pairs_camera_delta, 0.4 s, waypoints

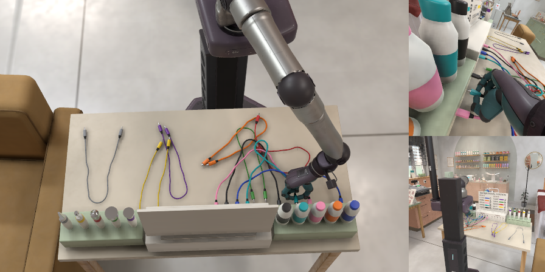R 306 215 1836, 0 75 67, -100 -2 2, 1, tips 17 35 106, 19 56 108, 6 45 63, -10 43 55, -22 42 50. Base. Camera 2581, -1 -44 -90

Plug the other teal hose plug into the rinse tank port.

position x=-4 y=+3 z=+2 rotation rx=+0.1 ry=-0.7 rz=-1.3 grip=-1 thumb thumb_x=+5 thumb_y=+21 thumb_z=-13 index index_x=+4 index_y=-19 index_z=-14 middle middle_x=+0 middle_y=+1 middle_z=-1 ring ring_x=+0 ring_y=+0 ring_z=+0 little little_x=+0 little_y=+0 little_z=-1 | base forward=+0 left=+0 turn_left=+0.0
